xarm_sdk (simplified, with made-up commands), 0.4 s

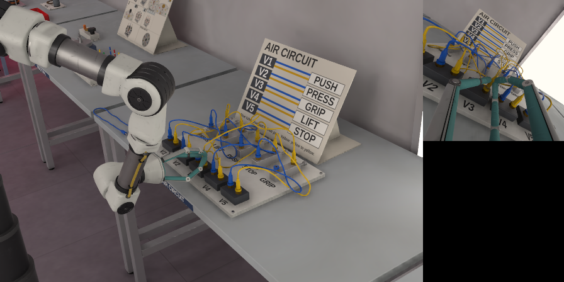R 359 -529 67, 85 -52 -12, -52 -86 5, 5, tips 0 -12 198, 7 4 197, -1 5 196. Base. Camera -893 -1239 902, 77 42 -48, 44 -90 -7
arm.set_servo_cartesian([359.5, -529.1, 67.5, 157.7, -82.3, -9.0])
arm.set_gripper_position(22)
arm.move_thumb(0.0, -12.1, 198.0)
arm.move_index(7.3, 4.5, 197.4)
arm.move_middle(-0.7, 5.3, 196.4)
base.move(0.0, 0.0, 0.0)

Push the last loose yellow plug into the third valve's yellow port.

arm.set_servo_cartesian([356.6, -530.3, 56.2, 158.2, -81.5, -9.4])
arm.set_gripper_position(159)
arm.move_thumb(0.0, 14.9, 187.0)
arm.move_index(-23.3, -13.2, 180.3)
arm.move_middle(21.7, -15.0, 182.1)
